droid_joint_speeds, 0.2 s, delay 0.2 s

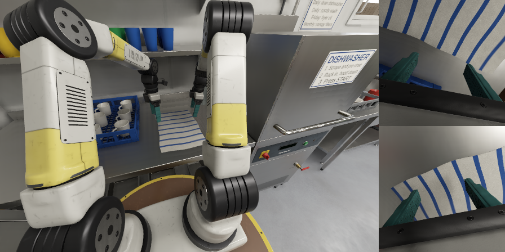R joints 2 28 -15 94 9 49 -102, 643 -266 95, 15 12 -98, -98 16 -13, 87. L joints -14 34 12 88 -17 64 -46, 608 -27 118, -1 1 -100, -98 -20 1, 90. Camera -51 -26 516, 77 -23 -60, -29 -96 0

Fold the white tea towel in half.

[-0.06, 0.04, -0.01, -0.02, -0.14, 0.09, 0.02, 0.18, 0.01, 0.09, 0.03, -0.02, -0.06, -0.06, -0.16, 0.18]
